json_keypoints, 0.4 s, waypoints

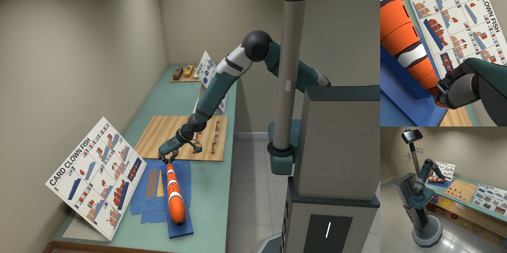R 33 614 901, 25 19 -95, -38 92 8, 0, tips 15 39 124, 24 53 125, 7 53 125. Base. Camera -859 292 1637, 83 20 -52, 17 -98 -9
{"arm": {"points": [3.4, 591.3, 1015.2, 36.8, 604.6, 900.3, 29.2, 623.1, 901.9], "thumb": [15.0, 39.4, 124.0], "index": [23.6, 53.1, 125.3], "middle": [6.7, 52.6, 125.2]}, "base": [0.0, 0.0, 0.000]}

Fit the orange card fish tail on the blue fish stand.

{"arm": {"points": [3.4, 591.7, 1014.5, 39.3, 598.8, 899.0, 26.6, 629.4, 901.7], "thumb": [14.8, 31.0, 124.4], "index": [23.8, 61.9, 125.6], "middle": [6.8, 63.5, 125.6]}}
